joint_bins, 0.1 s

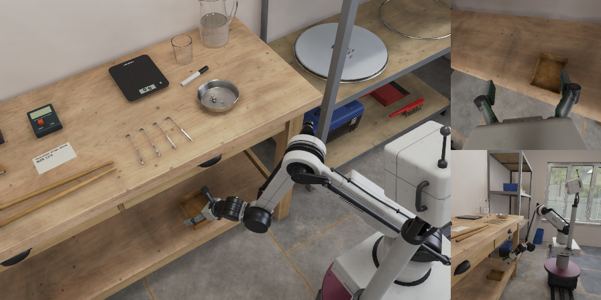R joints -40 59 163 -14 43 20, 659 475 453, 67 34 -66, 44 -90 -2, 126. Torso joints 4. Camera -201 778 1958, 55 -30 -78, -51 -86 -4

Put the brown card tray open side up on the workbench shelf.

127 125 128 138 126 116 255 128
